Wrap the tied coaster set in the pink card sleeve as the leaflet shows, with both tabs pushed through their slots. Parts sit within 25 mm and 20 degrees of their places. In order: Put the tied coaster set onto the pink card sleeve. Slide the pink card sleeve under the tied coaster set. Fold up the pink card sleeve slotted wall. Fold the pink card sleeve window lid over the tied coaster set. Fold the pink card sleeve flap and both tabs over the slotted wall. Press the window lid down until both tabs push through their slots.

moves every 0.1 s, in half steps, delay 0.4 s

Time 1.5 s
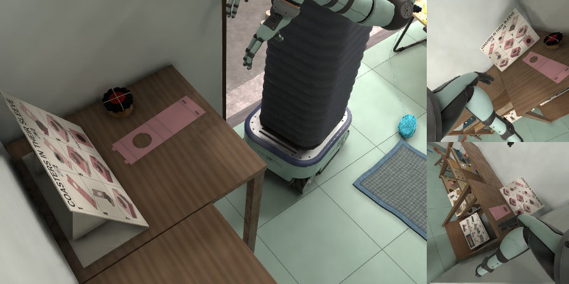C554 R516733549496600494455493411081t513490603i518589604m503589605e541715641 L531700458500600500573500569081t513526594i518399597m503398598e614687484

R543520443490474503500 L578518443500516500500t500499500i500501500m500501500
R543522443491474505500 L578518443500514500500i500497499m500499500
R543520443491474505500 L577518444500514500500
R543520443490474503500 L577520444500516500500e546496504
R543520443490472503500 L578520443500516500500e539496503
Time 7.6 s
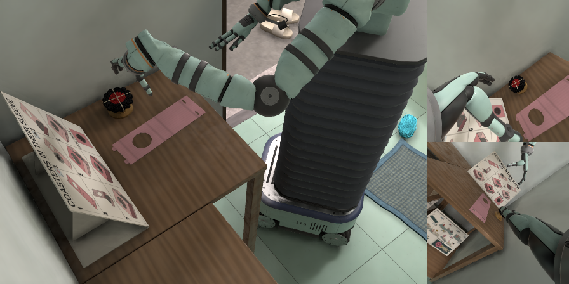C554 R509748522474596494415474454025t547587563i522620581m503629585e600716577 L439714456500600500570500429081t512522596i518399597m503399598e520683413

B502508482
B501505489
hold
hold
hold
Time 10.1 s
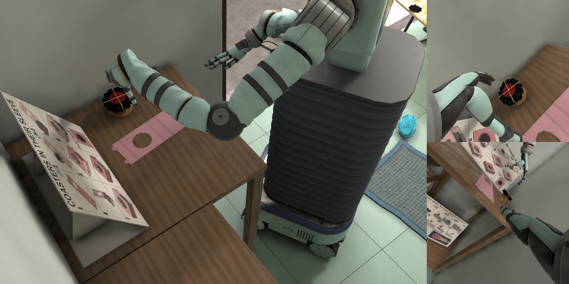C554 R507776525474596497410475465025t547587563i522620581m503629585e606745564 L429742468500600500561500421081t512522596i518399597m503399598e501701407

hold
L503498501
L496502509
L483514523
R501498502 L476524535
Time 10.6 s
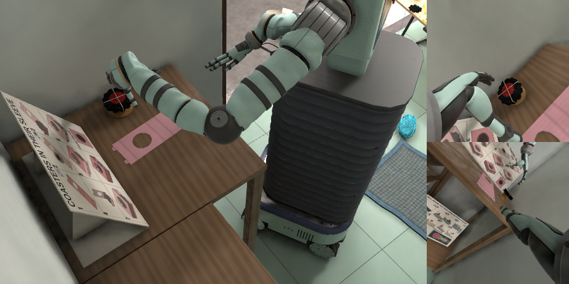C554 R507776525474596497410474465025t547587563i522620581m503629585e607747563 L429742468500600500561500421081t512522596i518399597m503399598e501701406

L475524540
L475524540
L475526537
L478530534
L483538526
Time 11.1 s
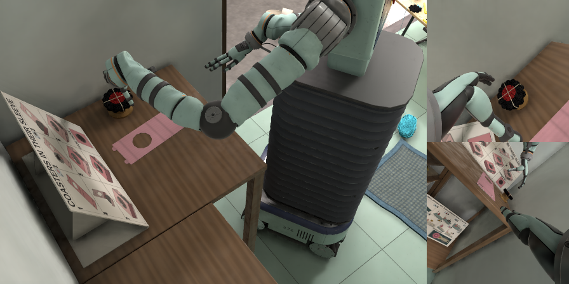C554 R507776525474596497410475465025t547587563i522620581m503629585e606747563 L424747474501600500561500421081t512522596i518399597m503399598e496704414

L491544517499498503500
L497550506
L501542502
L503518501
hold
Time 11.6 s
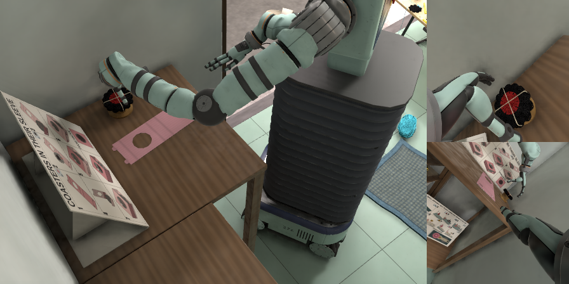C554 R507776525474596497410475465025t547587563i522620581m503629585e606747563 L418757482501600500561500421081t512522596i518399597m503399598e493708426

hold
L503498501t501497503i500506504m500505504
Lt501490506i500511507m500511506
Lt500489507i500513507m500513506
Lt500491505i500514505m500513504
Lt500498501i500503501m500502500
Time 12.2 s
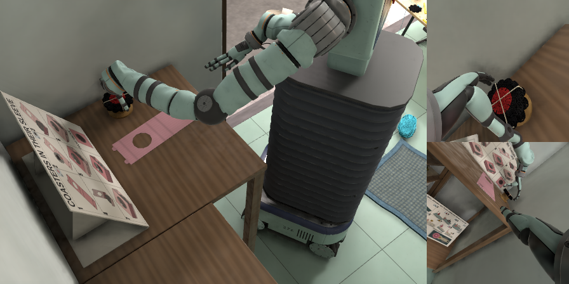C554 R507776525474596497410475465025t547587563i522620581m503629585e606747563 L418763482500600500562500421081t512522596i518399597m503399598e494710428

Lt500500498i500503501m500497499
Lt501493501i500504502m500498499
Lt501490502i499508502m500502500
L503496501i499508503
hold
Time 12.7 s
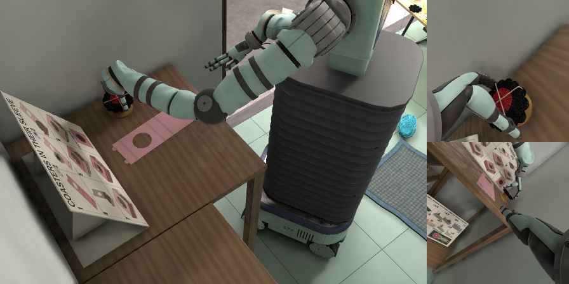C554 R507776525474596497410475465025t547587563i522620581m503629585e606747563 L418763482500600500562500421081t512517601i518410603m503411604e494710428

Lt500491503i500509503m500502501
hold
hold
L511468503
L522442506500498500500
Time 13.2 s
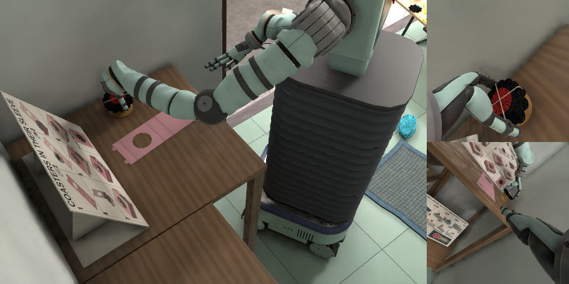C554 R507776525474596497410475465025t547587563i522620581m503629585e606747563 L418763482500600500562500421081t513514600i518409603m503411604e494710428

L545450511500492500500
L567474517500488500500
L578486520500488500500
L579492521502488499500
L579494521501488497500
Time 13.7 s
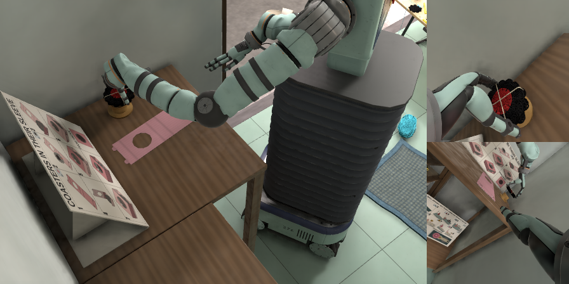C554 R507776525474596497410475465025t547587563i522620581m503629585e606747563 L422755484500600500564500423081t513514601i518409604m503411605e495709422

L573494518499488498500
L546496513500492500500
hold
hold
hold
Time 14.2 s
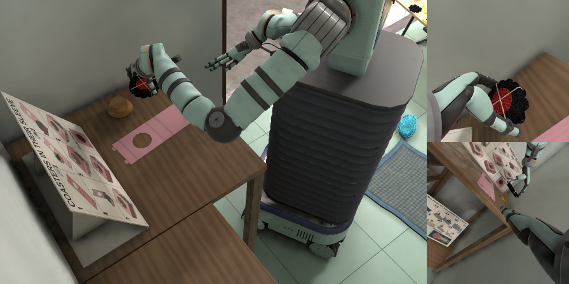C554 R507776525474596497410475465025t547587563i522620581m503629585e606747563 L443753489500600500573500431081t513513601i518409604m503411605e502711413

B496502501
B485508506
B472514512
B462519517
B457521519
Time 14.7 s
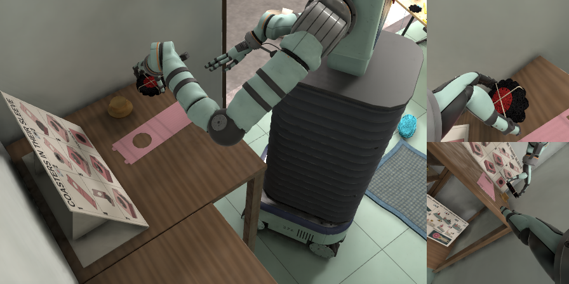C554 R507776525474597497410475465025t547587563i522620581m503629585e607747562 L445754489500600500574500432081t514512602i518408603m503411605e503712412

B459520517
B468516513
B483509508
hold
hold
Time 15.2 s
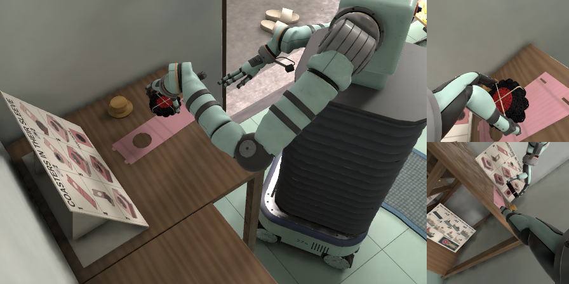C554 R521776502474596496412474460025t547587563i522620581m503629585e617747546 L461753462499600501577501437081t513512602i518408603m503411605e523712390

Lt499494501i498511503m501503500
hold
hold
hold
hold
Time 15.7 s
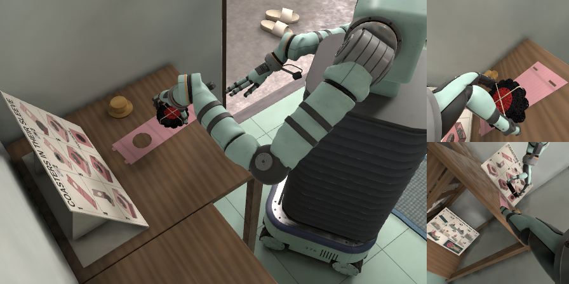C554 R522777499474597495413475459025t547587563i522620581m503629585e619747543 L462754459500600500578500438081t513512602i518409603m503411605e527712386

hold
Re494498510
R502496499e474494552
Re448482590
R504498500e433472601
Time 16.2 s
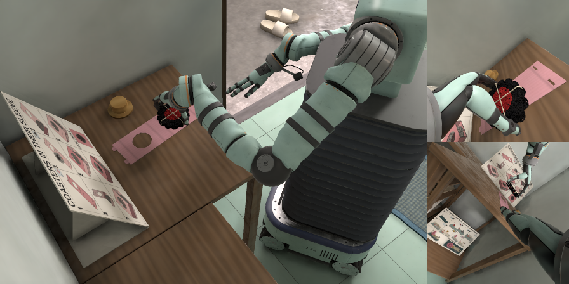C554 R522776498474596495413475459025t547587563i522620581m503629585e619747543 L463753458500600500578500438081t513512602i517409603m504411604e527712385

Re426460596 L503496501
Re418452586
Re413442573
Re410434561
Re408428548
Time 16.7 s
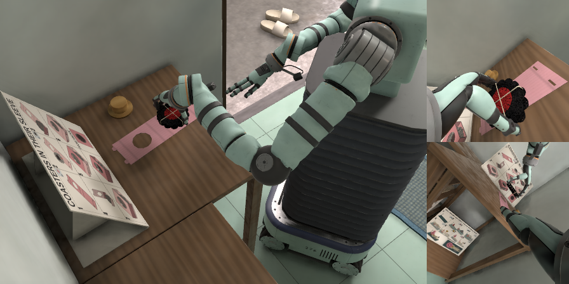C554 R523776498474596496413474459025t547587563i522620581m503629585e605741563 L463753458500600500578500438081t513512602i517409603m504411604e527712385

R504498502e404424534
Re420432521
hold
hold
R503496501 Lt498494501i500510503m501503501
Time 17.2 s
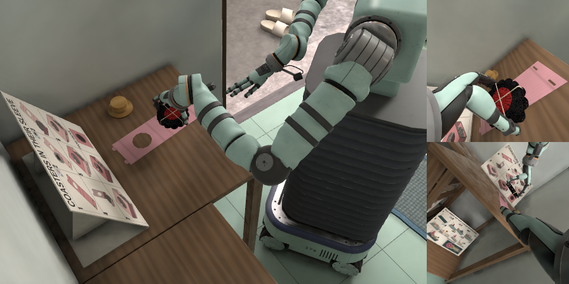C554 R523776498473596496413474459025t547587563i522620581m503629585e581724577 L463753458500600500578500438081t513512602i517409603m504411604e527712385

hold
R500498500
R473500493 L506498510
R439504482e456484468 L512498521500502500500
R423506478e446480457 L514498524500504500500
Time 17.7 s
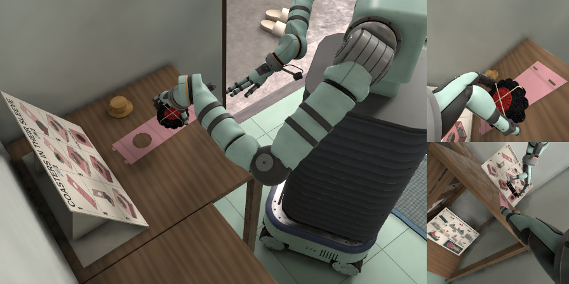C554 R523776498474596495413474459025t547587563i522620581m503629585e576719578 L463753458500600500578500438081t513512602i518409603m504411605e527712385

R420504477 L515498526500504500500
R420502477 L517498525
R420502477 L517498525500502500500
R420502477 L518498527500504500500t500495501m500504501
R423504478e459478436 L518498527500504500500
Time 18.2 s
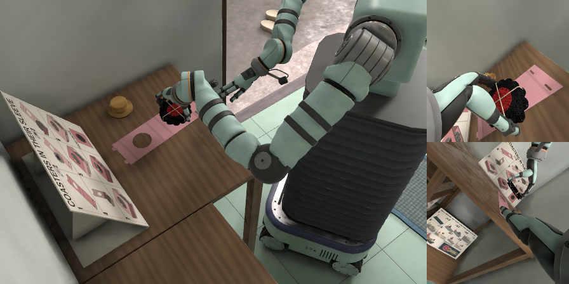C554 R507778493474597496413475459025t547587563i522620581m503629585e566716570 L465754463500600500577500436081t512512602i518409603m504411605e526713388

R448516486 L515498526500504500500
R482530497 L515498526
R511526503499504503500 L518498527500502500500
R531510510499508503500 L518498527500504500500
R550502515500514500500i500500501 L516498528
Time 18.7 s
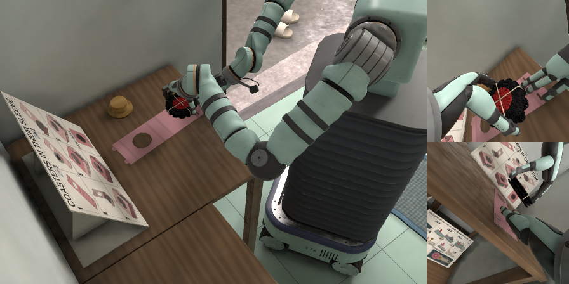C554 R486781487474597496412475459025t547587563i522620581m503629585e556712554 L469754470500600500575500434081t513512602i518409603m504411605e525715391

R562500520501522497500i500500501m501498502 L516498528500504500500
R557500518502520499500i500499502m501498503 L515500526
R543500515500514500500i500497503m500497504e530522515 L514502524500502500500
R527498510500510500500e514508508 L515506522500502500500
R515494505m500498503e505502504 L514512520500502500500
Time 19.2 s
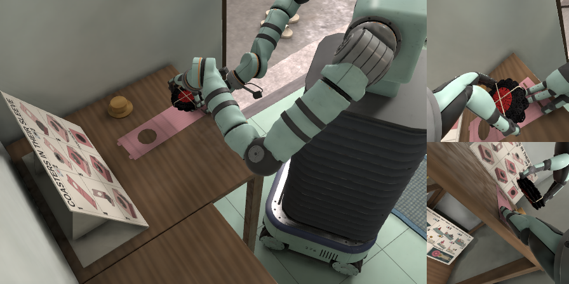C554 R495785490473596498409474468027t547587563i523623579m503631583e564720557 L473755477500600500573500432081t513512602i518409603m504411605e524717396

R527488515498500501500i500498502m500498502 L508520514500502500500t501494501i499509503m499503500
R549482529494496506500m500498502 L504524507
R566490538488494511500i500501500m500501499 L505524504
R571504540486494515500m500502497e567516561 L505524501
R552506526490496510500 L504514500
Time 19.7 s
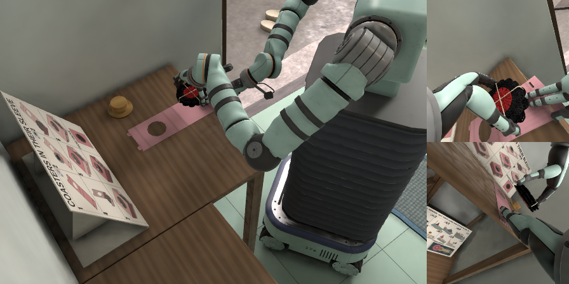C554 R503784493472596499407473475025t547587563i522620582m504629586e570724562 L476758482500600500572500430081t513512602i518409603m504411605e524720400

R523504508i500500499m500502498 Lt498495501i499511503m501503500
Ri500501498m500500499 L499498498
hold
Ri500501499
hold
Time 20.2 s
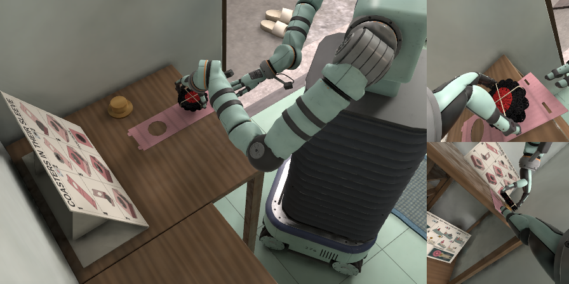C554 R515784500464593490411463474026t547587563i523621582m504629585e582727574 L476764483500600500571500430081t514512602i518409603m503411605e526722400

R504496502
Ri500502498m500500501 L504496500
R503496501
hold
Li500508503m501503501
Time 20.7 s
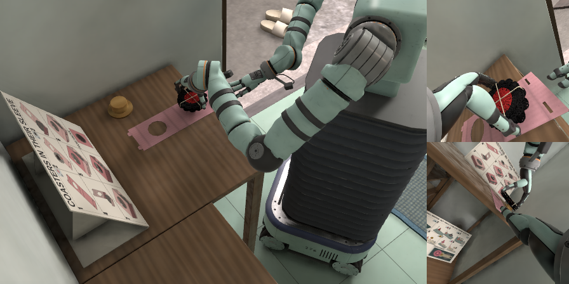C554 R515784500464593490411463474025t547587563i522621582m504628585e582727574 L476764483500600500571500430081t513512602i518410604m503412604e526722401

hold
R503504501499500503500 L503500501
R506522503499500505500m500500499 L502510499
R505536501497500506500 L502518499500498500500
R497536495497498506500 L502520499
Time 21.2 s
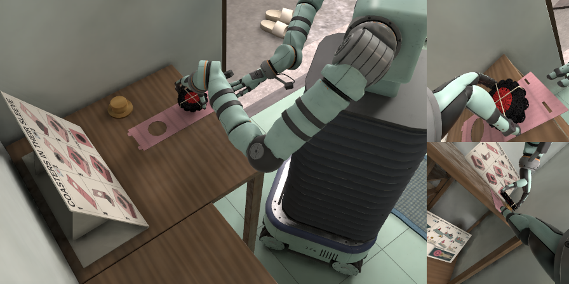C554 R516784500464593490411463474026t547587563i522621581m504629586e582727575 L476764483500600500571500430081t513512602i518409603m504411605e526722400

R486526487499498505500 L502522499500498500500
R475512480e480504470 L500522500
R474494478e474496476 L500518500
R486474487e482492497
R496462498e490490510
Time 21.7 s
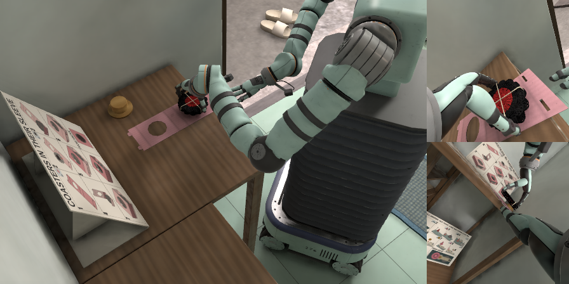C554 R514792499460591488413458474025t547587563i522621581m504628585e585731570 L476769482501600500572499431081t513512602i518409603m504411605e528724401

R496462498m500501499e490488510
R490466494i500500499m500502499e486488504
R487470489499500503500m500502499e485492497
R487476489m500502498
R487484489i500502498m500502498
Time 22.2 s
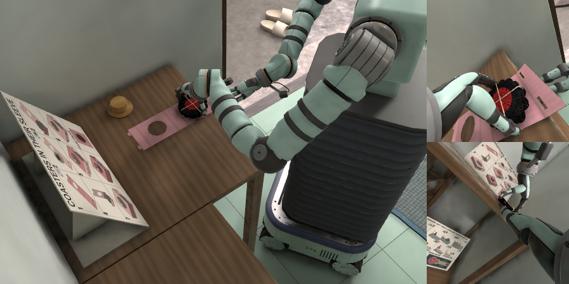C554 R510786496460591488413458474024t547587563i522621582m504627587e580729569 L476771482500600500573500431081t513512602i518409603m504411605e528725402

R488488491i500502497
R493492495m501504496
R500488496500502500500m501504496 Lt501494501i499510503m500503500
R507470492501506497500m501504495
R506462483501508497500
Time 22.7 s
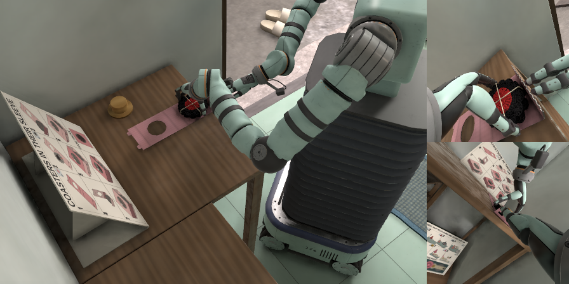C554 R506782493459590488413457474023t547587563i522620583m503625590e577727567 L476771482500600500573500431081t512512602i518409603m504411605e528725402

R492474470502508499500m501504495e485504470
R478490462502508499500m500502497e476504454
R470504460e477502451
R475518468e482502457
R487536485m500499501e494504469
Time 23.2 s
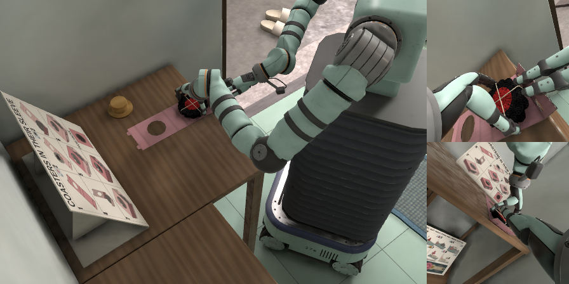C554 R506776489460591490411459479024t547587563i522619584m504629587e576728564 L476771482500600500573500431081t514512602i518409603m504411605e528725402

R498540497i501502498
R503522501i501499501
Ri502499500 L503500501
Ri502499501
Rm500497504
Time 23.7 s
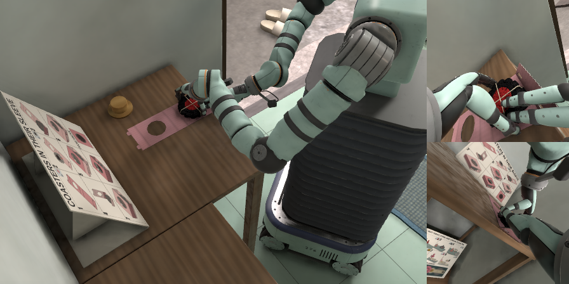C554 R500782482460591491411459481027t547587563i521622580m504630584e573729554 L476772482500600500572500431081t513511602i518409603m504411605e528725401

Ri502497503 L500498500500500500500
Ri502496504m499496505
Rm499495506 L503498501
Ri502497503m499495506 Lt498495501m500504501
Ri502496504m500494507 L500498500500500500500
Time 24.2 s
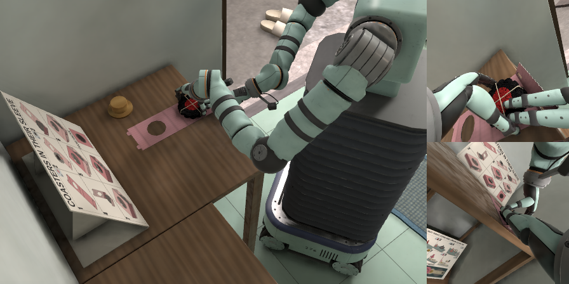C554 R501783482459591491411458481028t547587563i522623578m504632582e573730553 L476772482499600501572501431081t513511602i518409603m504411605e529725401

Ri502497504m500493507
Ri502496505m500493508
Rm499493508
Ri502496505 Lt499495501i500507502m500503500
Ri502495506m499492509 L503498501497500499500t500498500i500503501m500501500
L503498501496498498500t500501500i500499500m500499500
